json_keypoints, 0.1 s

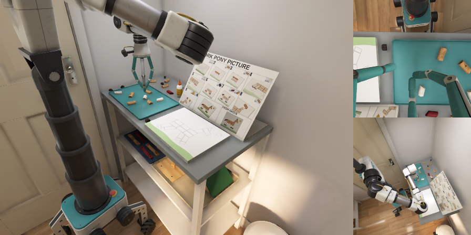R 361 -85 137, -1 1 -100, 61 80 0, 26, tips 0 -43 200, 6 4 200, -6 4 200. Base. Camera -180 -805 532, 61 57 -55, 68 -73 0
{"arm": {"points": [362.0, -85.9, 257.0, 347.1, -103.2, 137.0, 374.7, -66.9, 137.0], "thumb": [0.0, -42.9, 199.7], "index": [6.3, 3.8, 199.7], "middle": [-6.2, 3.8, 199.7]}, "base": [0.0, 0.0, 0.000]}

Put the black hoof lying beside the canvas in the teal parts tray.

{"arm": {"points": [336.7, -130.3, 219.0, 314.7, -138.3, 99.2, 356.5, -122.2, 98.9], "thumb": [0.0, -43.2, 199.8], "index": [5.8, 3.6, 199.6], "middle": [-5.8, 3.6, 199.6]}, "base": [-0.1, 0.1, 0.000]}
